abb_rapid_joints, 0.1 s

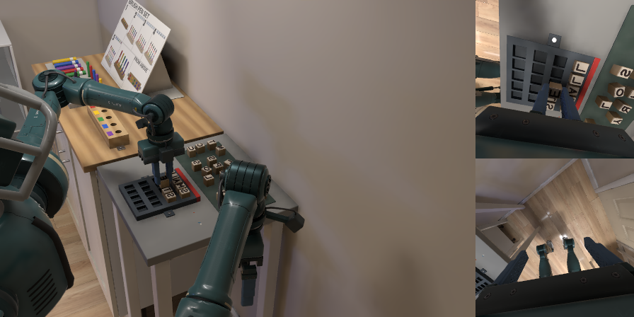R joints 101 18 -72 80 -83 113 -115, 478 -65 169, 0 0 -100, 0 -100 0, 110. L joints 0 101 5 120 -78 89 -39, 340 399 52, 0 0 -100, 93 36 0, 23. Torso joints 300. Base. Camera 359 -667 837, 14 82 -56, 99 -14 3
T_ROB_R: MoveAbsJ [100.5,17.9,-71.6,80.1,-83.2,112.9,-114.8], vmax, fine, tool0;
T_ROB_R: g_MoveTo 110.0;
T_ROB_L: MoveAbsJ [0.2,101.0,5.5,119.6,-77.6,89.2,-38.9], vmax, fine, tool0;
T_ROB_L: g_MoveTo 22.9;
Set_torso [300.0];
Set_base [0.0,0.0,0.0];

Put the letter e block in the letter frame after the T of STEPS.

T_ROB_L: MoveAbsJ [1.1,99.6,3.8,120.2,-79.2,89.1,-38.6], vmax, fine, tool0;
T_ROB_L: g_MoveTo 13.9;
Set_base [-0.1,0.0,0.0];
